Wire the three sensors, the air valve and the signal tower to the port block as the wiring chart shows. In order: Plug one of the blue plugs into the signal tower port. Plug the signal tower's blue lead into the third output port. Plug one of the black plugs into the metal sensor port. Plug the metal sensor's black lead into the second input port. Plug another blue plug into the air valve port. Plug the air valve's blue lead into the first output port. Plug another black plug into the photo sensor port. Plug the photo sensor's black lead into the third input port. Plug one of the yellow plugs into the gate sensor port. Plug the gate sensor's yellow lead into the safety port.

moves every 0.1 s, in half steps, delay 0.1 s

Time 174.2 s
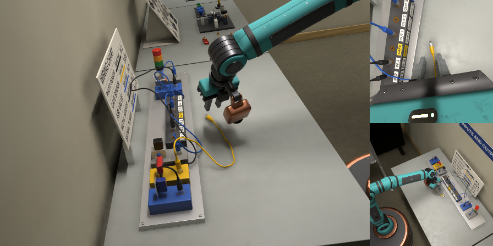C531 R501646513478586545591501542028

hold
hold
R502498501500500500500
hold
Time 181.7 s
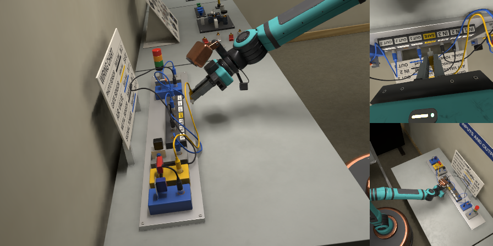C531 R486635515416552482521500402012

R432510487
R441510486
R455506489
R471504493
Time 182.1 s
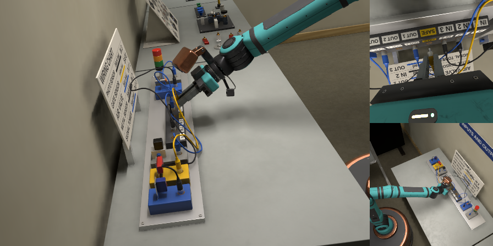C531 R475638513416552482521500402012

R484500496
hold
hold
hold
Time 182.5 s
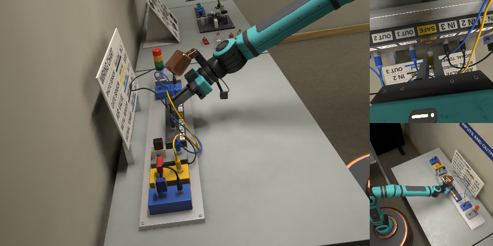C531 R471639512416551482521500402012

hold
R503500499
R503504499
R501508498
R501510498
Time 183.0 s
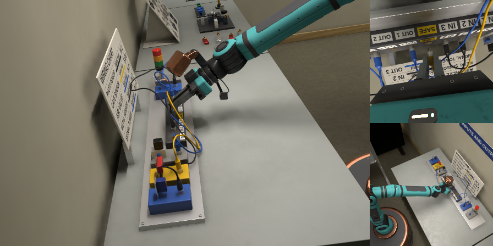C531 R471640512416551482521500402012

R501510498
R501510498
R503510499
R503510499
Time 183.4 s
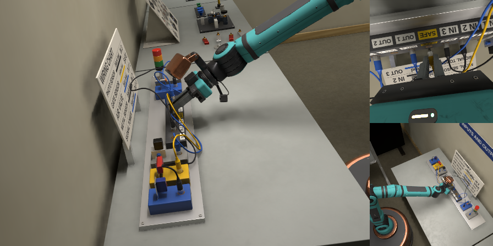C531 R470641512416551482521500402012

R503510499
R501510498
R500512500
R500512500
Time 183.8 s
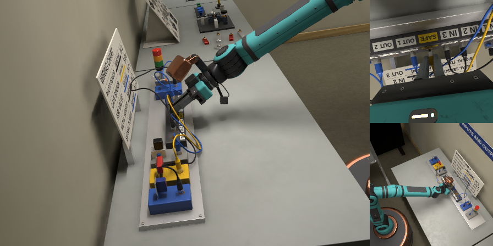C531 R471643512416551482521500402012

R500514500
R500514500
R500516500
R501518498
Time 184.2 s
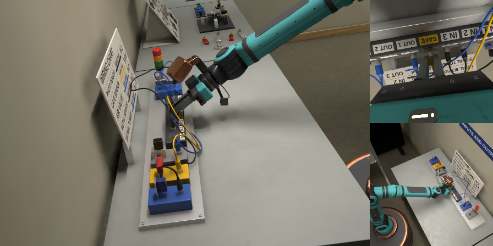C531 R471644512416551482521500402012

R501516498
hold
hold
hold
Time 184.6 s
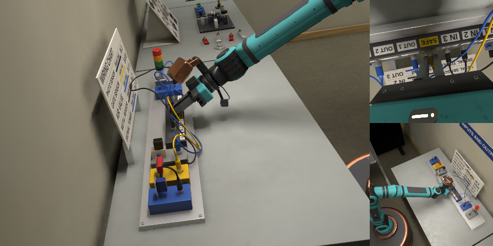C531 R471644512415550482521500402012

R500508500
R498502499
R498498499
R500494500
hold
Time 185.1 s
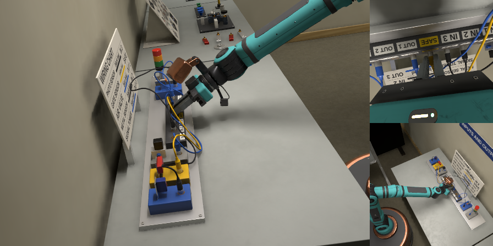C531 R471644512416551482521500402012

hold
hold
hold
hold
R503496499500500500500
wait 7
R503496499500500500514
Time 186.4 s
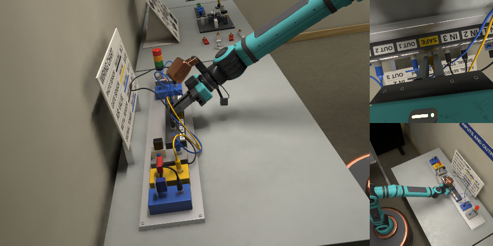C531 R471644512416552482521500402012

R503496499500500500512
hold
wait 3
R508492501
R518484503501500503500
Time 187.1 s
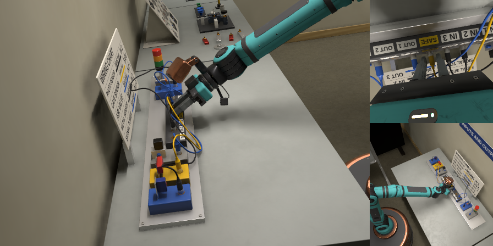C531 R471644512416552482521500402024

R540470507
R558458511
R572450514
R574446515500500500516
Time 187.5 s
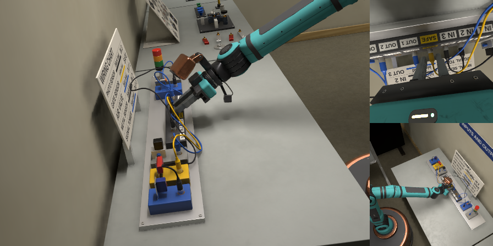C531 R476640513416551482521500402024

R572444514498498499500
R572440514498494499534
R570438513496492499500
R570436511497490497519
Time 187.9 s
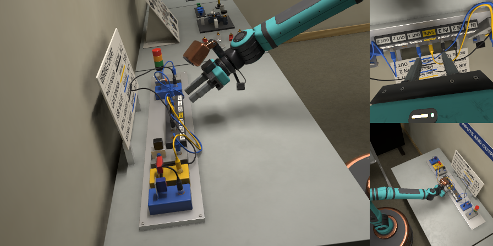C531 R486633515416551481522500402060

R569434511498490493500
R566432512500492487519
R563432515504498482500
R562432517506502479512
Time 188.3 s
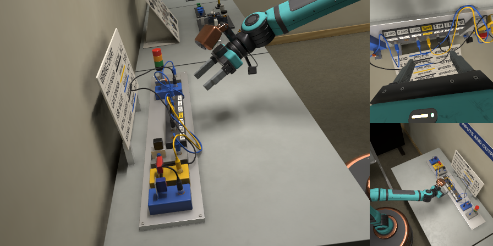C531 R496623517419553476527498404098

R558430517508508478500
R556428517510510478500
R544440514509510482500
R534456511507508488500
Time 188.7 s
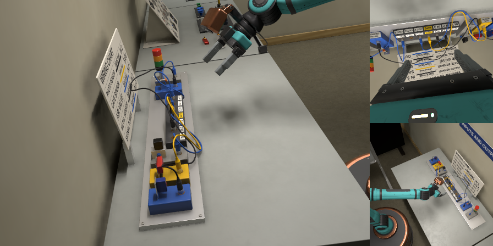C531 R506611520426564481524499403110

R521474508
hold
R504494501500502500500
hold
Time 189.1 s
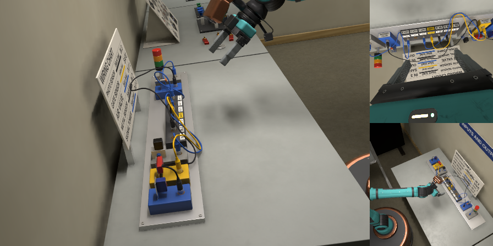C531 R509607521428567484521500402110

R503496499
hold
hold
hold
